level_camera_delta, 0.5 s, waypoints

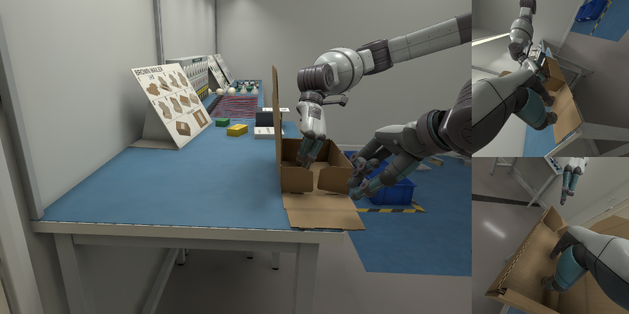R 183 309 834, -25 97 2, -10 0 -100, 31, tips 21 22 153, 22 92 154, 9 54 92. L 233 253 568, -54 82 19, -8 18 -98, 7, tips 21 -38 153, 24 -78 155, 9 -54 91. Base. Camera 332, 0 32 95, 100 0 0

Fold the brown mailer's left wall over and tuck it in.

R501515501500499499499t501502501i500502501m500500500 L545577457519494524502t500501500i499500500m500499502 B500500500
